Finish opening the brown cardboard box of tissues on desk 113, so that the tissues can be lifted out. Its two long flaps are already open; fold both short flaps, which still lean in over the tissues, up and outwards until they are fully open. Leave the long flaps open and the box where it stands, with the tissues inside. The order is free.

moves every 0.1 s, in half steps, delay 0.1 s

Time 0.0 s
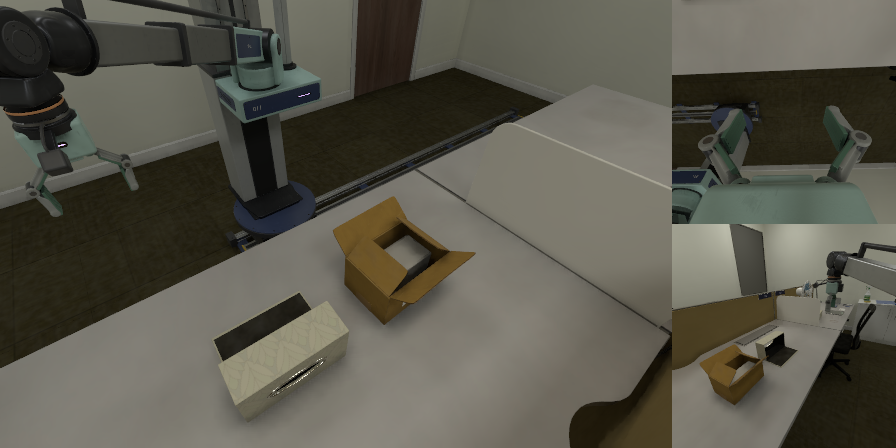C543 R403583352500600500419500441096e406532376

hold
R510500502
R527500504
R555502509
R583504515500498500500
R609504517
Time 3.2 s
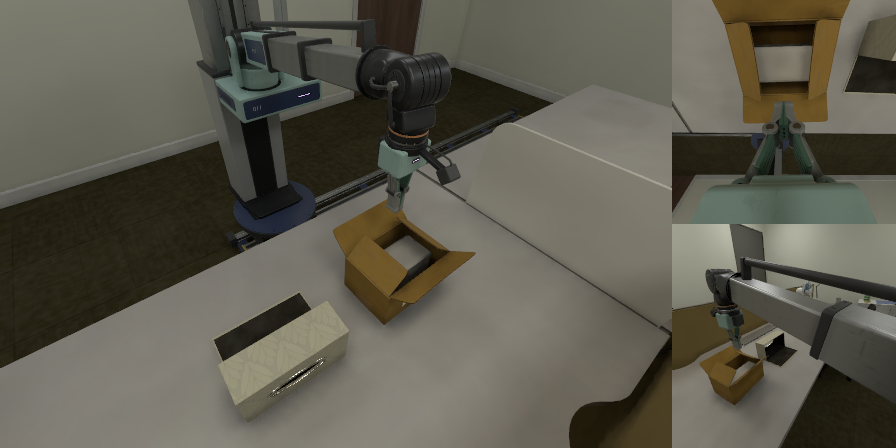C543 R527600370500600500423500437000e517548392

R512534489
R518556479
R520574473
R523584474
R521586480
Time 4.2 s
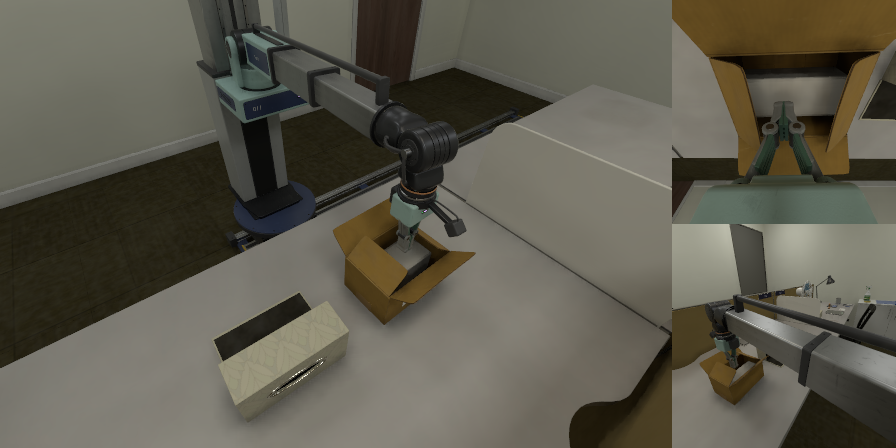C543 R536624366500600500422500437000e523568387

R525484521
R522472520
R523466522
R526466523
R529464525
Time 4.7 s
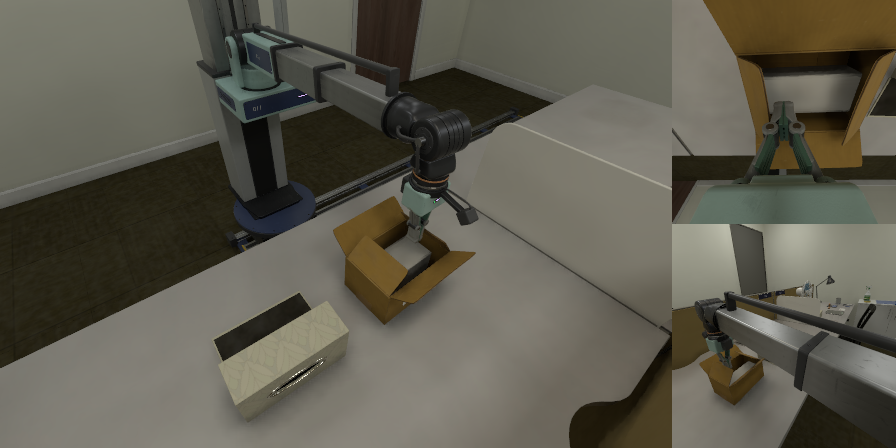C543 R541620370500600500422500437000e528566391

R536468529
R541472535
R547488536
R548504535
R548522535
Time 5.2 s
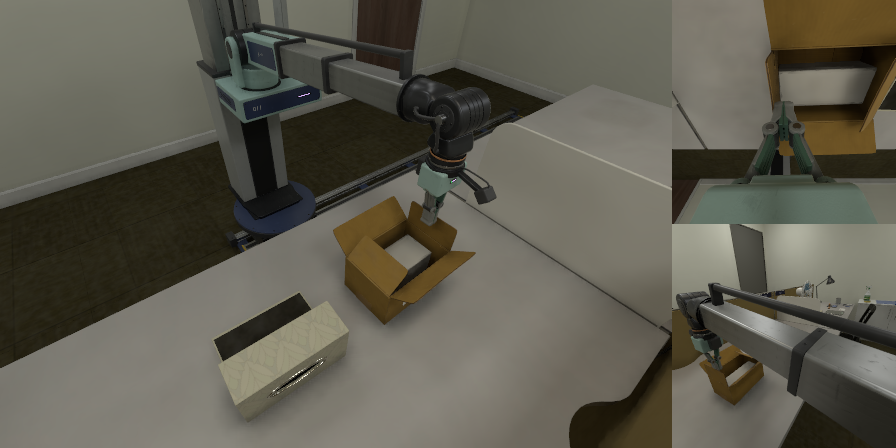C543 R549614377500600500422500437000e535560397

R545534533
R535540527
R527540520
R516528512
hold
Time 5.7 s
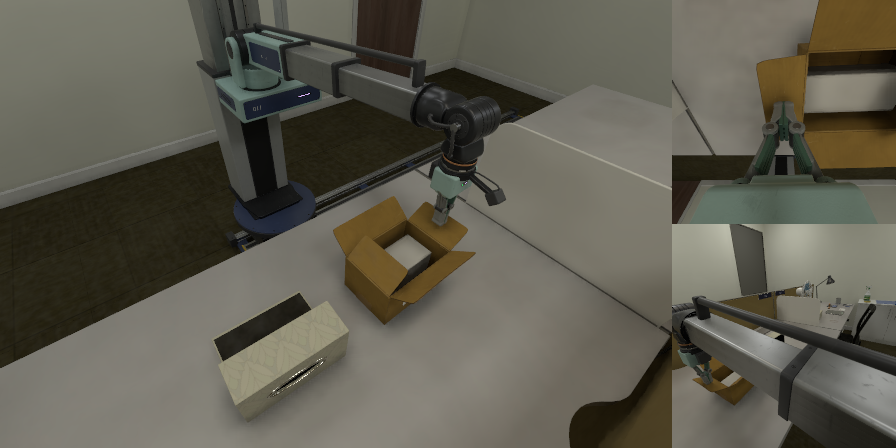C543 R557621383500600500422500437000e543566403

hold
hold
hold
R488492490
R475484479
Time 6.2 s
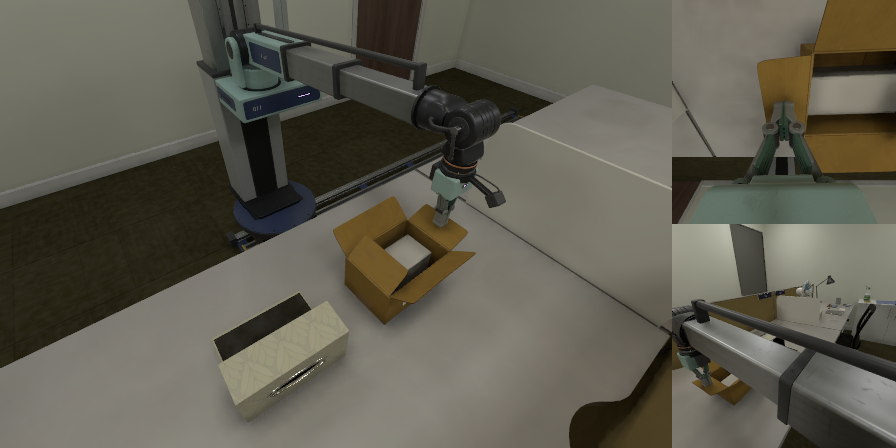C543 R558622383500600500422500437000e544568403

R454482461
R438488447
R426502438
R421514433
R421522438
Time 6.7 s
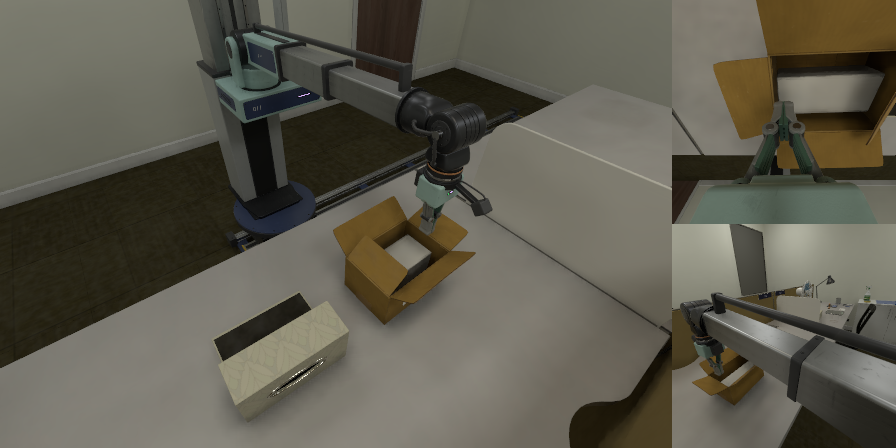C543 R546620374500600500422500437000e535566396

R426522442
R435520451
R442514456
R454506466
R461496473
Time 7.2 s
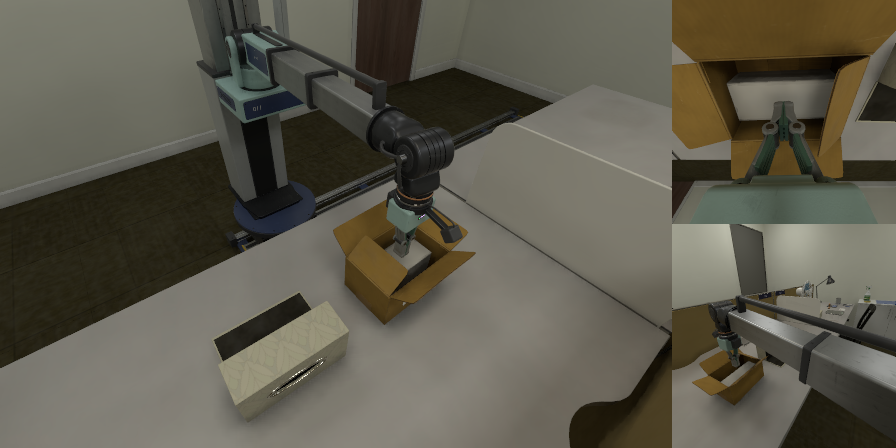C543 R532624362500600500422500437000e522569385

R472484481
R477476487
R479470486
R476468481
R473466476
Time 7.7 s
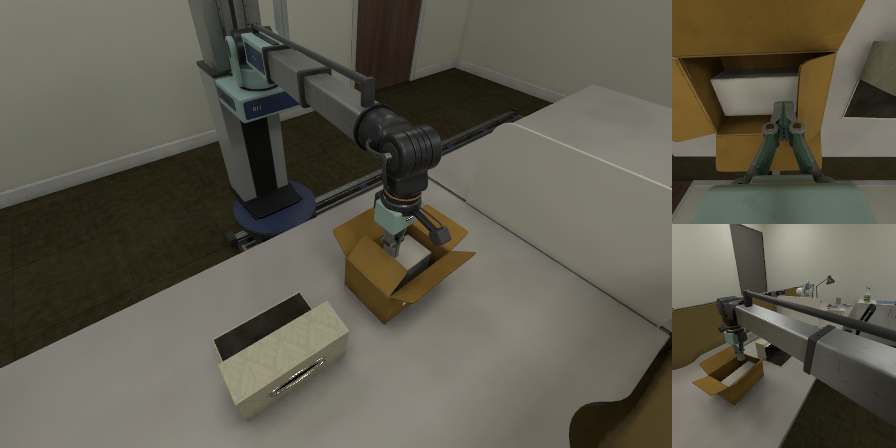C543 R526620359500600500422500437000e516567381

R469466471
R462470468
R456476465
R452492462
R452506465
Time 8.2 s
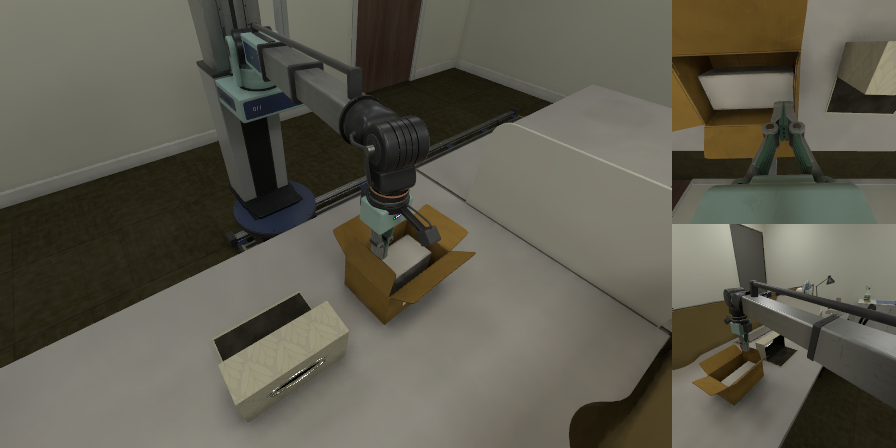C543 R519614352500600500422500437000e510561375

R455522467
R459532470
R469538476
R479538482
R488528490
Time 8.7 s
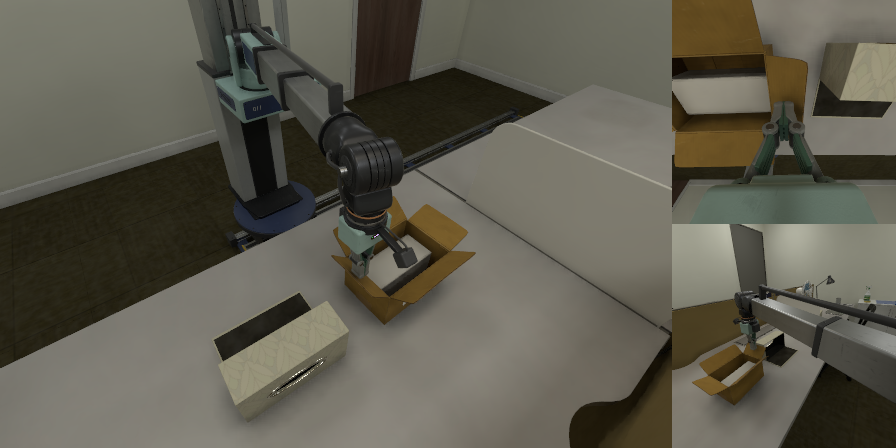C543 R510619346500600500422500437000e502564369

hold
R497506499
hold
hold
hold
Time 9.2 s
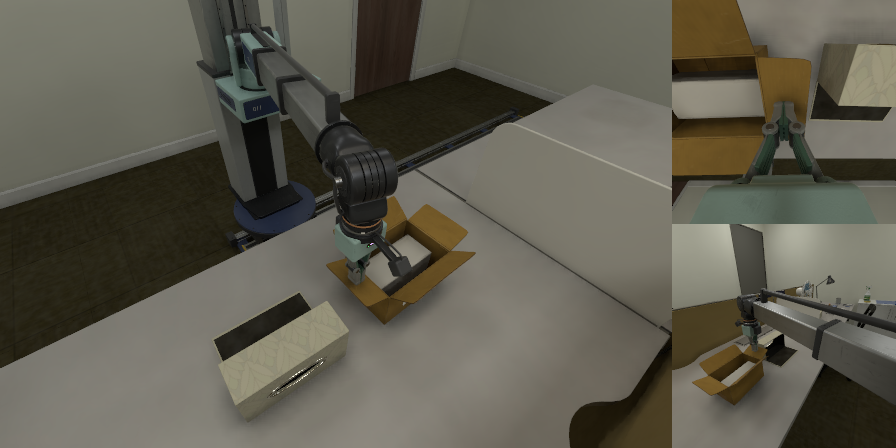C543 R509622345500600500422500437000e501567368

R501484502
R499464503
R495434507
R489412513500500500540
R479396525500500500540
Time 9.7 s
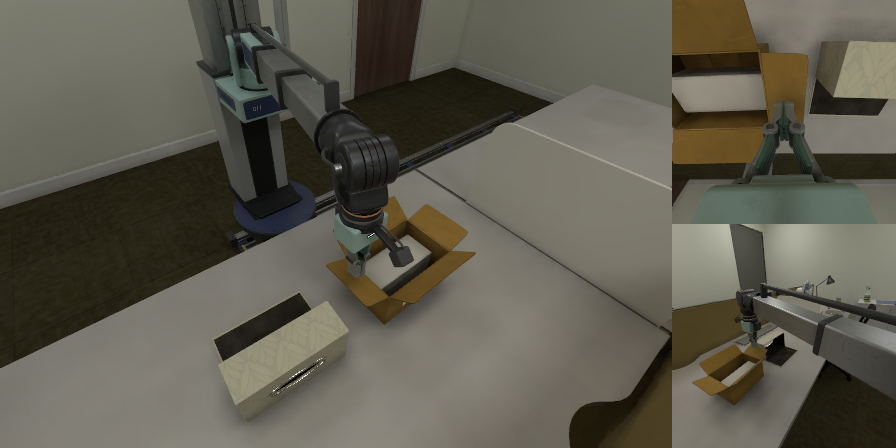C543 R509615345500600500422500437000e500563368

R470390537500500500540
R463392549500500500540
R460400556500500500540
R464422551500500500540
R472444540500500500539
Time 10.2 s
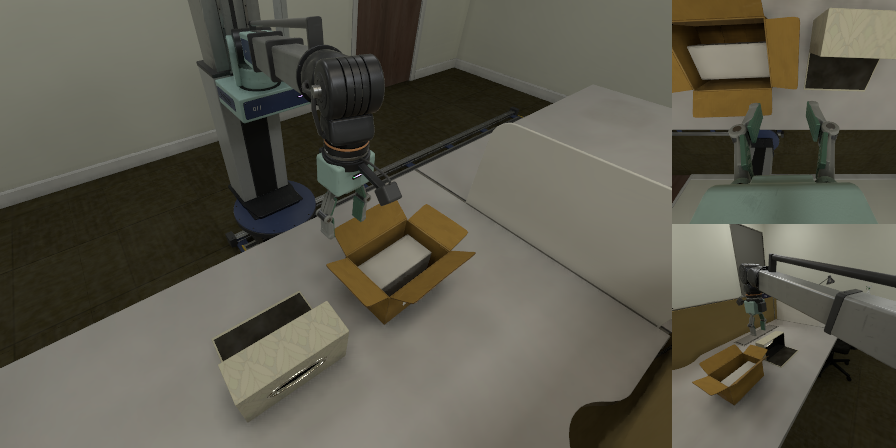C543 R502593354500600500422500437068e494543376

R483470523
hold
hold
hold
hold
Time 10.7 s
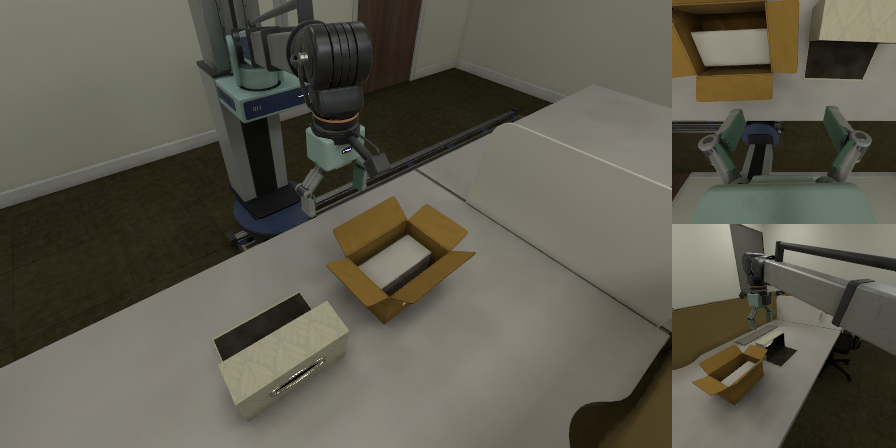C543 R499588358500600500422500437096e491537381

hold
R500500500
hold
hold
hold
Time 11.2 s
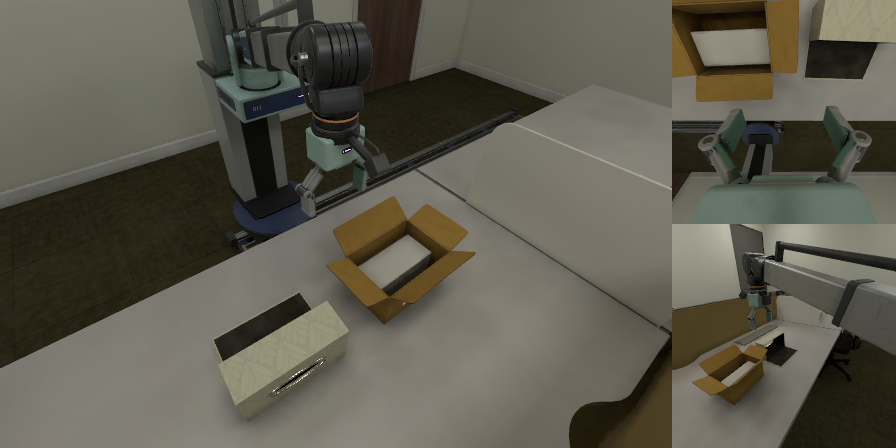C543 R499587358500600500422500437096e491537381

done
